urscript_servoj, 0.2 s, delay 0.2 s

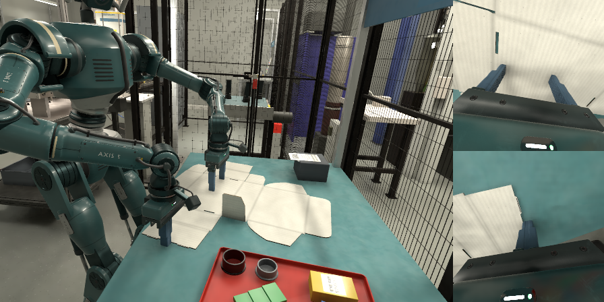R joints 61 50 -84 91 71 -74 43, 461 -275 12, 0 0 -100, -1 -100 0, 0. L joints 68 22 -93 84 70 -77 66, 460 70 15, 1 0 -100, 1 -100 0, 90. Torso joints 435. Base. Camera 760 -748 442, -30 89 -34, 94 33 5
servoj([1.0646, 0.8749, -1.4690, 1.5846, 1.2375, -1.2907, 0.7457]) # right
rq_move(255) # right
servoj([1.1783, 0.3827, -1.6245, 1.4708, 1.2177, -1.3414, 1.1472]) # left
rq_move(47) # left
set_torso([0.435])
set_base([0.000, 0.000, 0.0000])

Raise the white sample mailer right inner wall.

servoj([1.0919, 0.8724, -1.4539, 1.6233, 1.2519, -1.3398, 0.7745]) # right
rq_move(254) # right
servoj([1.1637, 0.3747, -1.6352, 1.4482, 1.2081, -1.3268, 1.1414]) # left
rq_move(46) # left
set_torso([0.434])
set_base([0.000, 0.000, 0.0002])
